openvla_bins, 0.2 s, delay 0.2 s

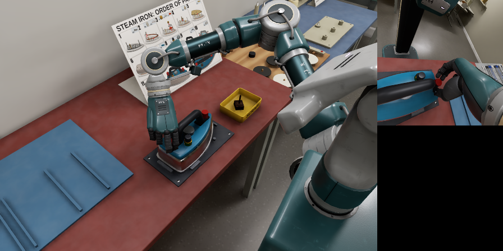R -52 45 787, -1 69 73, 19 72 -67, 25, tips 15 27 124, 24 66 125, 6 66 125, -10 40 65, -21 39 59. Base. Camera 707, 0 -69 -72

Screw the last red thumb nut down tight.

129 128 128 129 107 107 65 128 128 128 128 128 128 128 128 128 128 128 128 128 128 128 128 128 128
